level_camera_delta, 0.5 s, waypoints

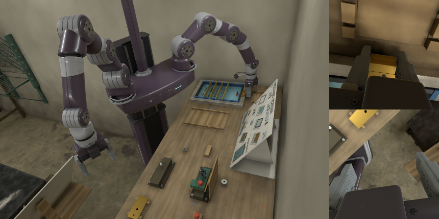R -334 607 540, 0 100 0, -82 0 -58, 94. L 427 877 1259, 0 100 0, -42 0 -91, 40. Base. Camera 904, -9 59 80, 99 15 0

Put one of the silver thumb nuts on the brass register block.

R500500500500500500500 L500500500500500500511 B500500500
